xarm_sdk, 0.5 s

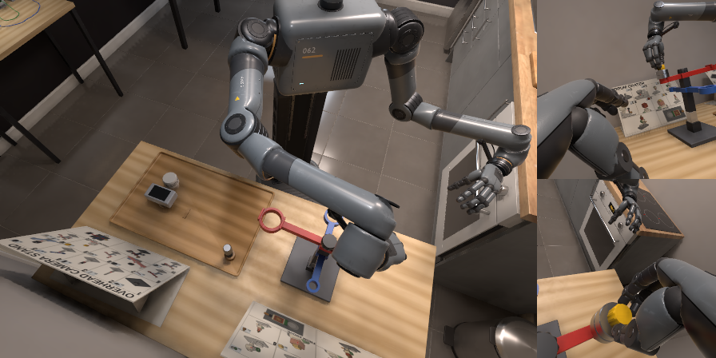R 651 -20 318, -3 -2 -100, -12 99 -1, 21, tips 16 28 123, 25 68 124, 6 63 123, -13 40 61. L 494 354 208, 15 -73 -67, -68 41 -60, 96, tips 17 13 122, 29 -106 123, 6 -107 125, -18 -107 121. Base. Camera 795 -291 976, -50 9 -86, 16 99 1
right.set_servo_cartesian([650.5, -20.1, 317.8, -179.2, -2.1, -172.9])
right.set_gripper_position(185)
right.move_thumb(16.4, 28.2, 122.7)
right.move_index(25.4, 67.7, 124.4)
right.move_middle(5.6, 63.4, 123.0)
right.move_ring(-13.2, 40.1, 60.7)
left.set_servo_cartesian([494.0, 353.7, 207.9, -137.7, -26.0, -142.9])
left.set_gripper_position(850)
left.move_thumb(16.9, 12.7, 121.9)
left.move_index(29.1, -106.0, 123.5)
left.move_middle(5.6, -106.9, 124.6)
left.move_ring(-18.0, -107.0, 121.0)
base.move(0.0, 0.0, 0.0)

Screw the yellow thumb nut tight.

right.set_servo_cartesian([648.9, -21.2, 317.8, -178.6, -0.4, -231.7])
right.set_gripper_position(49)
right.move_thumb(19.4, 52.9, 113.8)
right.move_index(24.4, 52.5, 119.8)
right.move_middle(5.6, 55.1, 119.5)
right.move_ring(-13.2, 40.6, 57.7)
left.set_servo_cartesian([493.8, 353.3, 208.1, -137.8, -25.9, -142.9])
